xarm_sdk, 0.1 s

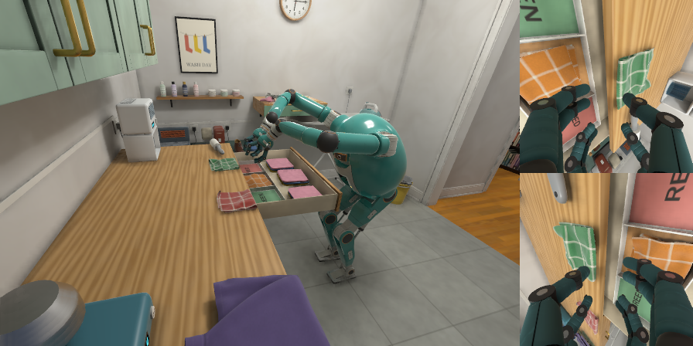R 665 -141 939, 61 19 -77, -77 -10 -63, 47, tips 0 -32 145, 12 31 147, -12 31 147. L 665 -61 939, 62 -18 -77, 76 -9 64, 46, tips 0 32 146, 12 -31 147, -12 -31 147. Base. Camera 940 1108 1433, -24 -86 -44, -97 25 3
right.set_servo_cartesian([664.9, -140.9, 939.5, -140.5, 4.7, -78.9])
right.set_gripper_position(315)
right.move_thumb(0.0, -32.5, 145.4)
right.move_index(11.5, 31.4, 146.7)
right.move_middle(-11.5, 31.4, 146.7)
left.set_servo_cartesian([664.6, -61.0, 938.6, 140.1, 4.5, 79.1])
left.set_gripper_position(312)
left.move_thumb(0.0, 32.2, 145.8)
left.move_index(11.5, -31.2, 146.9)
left.move_middle(-11.5, -31.1, 146.8)
base.move(0.0, 0.0, 0.0)

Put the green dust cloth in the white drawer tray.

right.set_servo_cartesian([686.0, -141.4, 938.5, -140.0, 4.6, -78.8])
right.set_gripper_position(317)
right.move_thumb(0.0, -32.6, 145.3)
right.move_index(11.5, 31.2, 146.6)
right.move_middle(-11.5, 31.1, 146.6)
left.set_servo_cartesian([684.6, -61.4, 936.7, 139.8, 4.5, 79.1])
left.set_gripper_position(310)
left.move_thumb(0.0, 32.2, 145.7)
left.move_index(11.5, -31.3, 146.8)
left.move_middle(-11.5, -31.2, 146.7)
base.move(-0.1, 0.0, 0.0)
